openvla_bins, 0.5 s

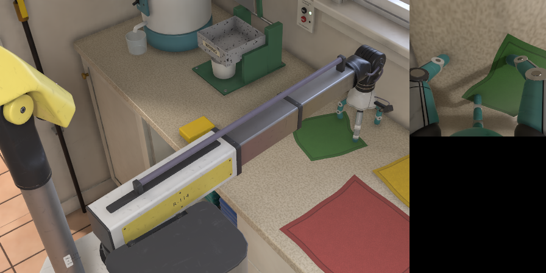R 482 -38 1776, 5 74 67, -97 19 -14, 114, tips 0 -65 147, 56 32 146, -56 32 147. Camera 2114, -6 -74 -67

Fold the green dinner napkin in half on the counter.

128 128 128 128 128 128 156 128 128 128 122 125 128 134 124 128
